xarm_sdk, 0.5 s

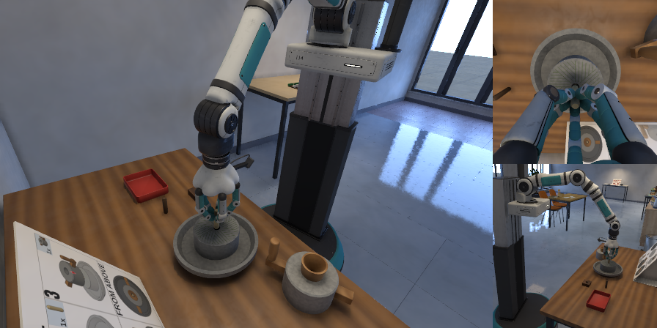R 683 18 868, -2 0 -100, 94 35 -2, 9, tips 0 -12 146, 13 -4 145, 8 11 145, -7 10 146, -12 -4 144. Base. Camera 1055 334 1297, -73 -47 -50, -57 82 7
arm.set_servo_cartesian([682.8, 17.6, 867.5, -178.8, -0.3, 110.6])
arm.set_gripper_position(50)
arm.move_thumb(0.0, -12.3, 146.2)
arm.move_index(12.8, -4.2, 144.5)
arm.move_middle(7.6, 11.0, 144.8)
arm.move_ring(-7.3, 10.1, 145.9)
arm.move_little(-11.9, -3.8, 144.1)
base.move(0.0, 0.0, 0.0)

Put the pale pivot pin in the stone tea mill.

arm.set_servo_cartesian([682.5, 17.4, 855.2, -178.9, -0.3, 110.6])
arm.set_gripper_position(0)
arm.move_thumb(0.0, -5.5, 142.9)
arm.move_index(6.6, -2.2, 140.8)
arm.move_middle(4.3, 5.1, 141.5)
arm.move_ring(-3.1, 1.1, 140.8)
arm.move_little(-6.8, -1.9, 141.0)
base.move(0.1, 0.0, 0.0)
